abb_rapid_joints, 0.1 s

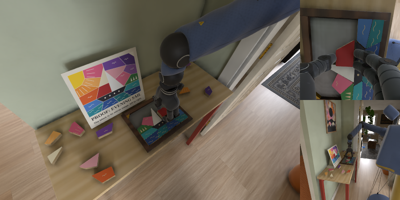R joints 107 14 -116 115 -69 4 -14, 634 17 49, 5 -9 -100, -93 -37 -1, 37, tips 0 -43 178, 15 17 179, -15 17 179. Torso joints 679. Base. Camera 308 216 629, 57 -21 -80, -26 -96 7
MoveAbsJ [107.1,13.9,-116.0,114.8,-69.0,4.1,-13.5], vmax, fine, tool0;
g_MoveTo 37.4;
Set_thumb [0.0,-42.7,177.8];
Set_index [15.2,17.3,179.1];
Set_middle [-15.2,17.1,179.1];
Set_torso [679.4];
Set_base [0.0,0.0,0.0];

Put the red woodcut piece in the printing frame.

MoveAbsJ [107.0,13.8,-116.0,115.0,-69.0,3.9,-13.3], vmax, fine, tool0;
g_MoveTo 22.5;
Set_thumb [0.0,-37.7,177.4];
Set_index [15.2,14.9,178.5];
Set_middle [-15.2,12.7,177.9];
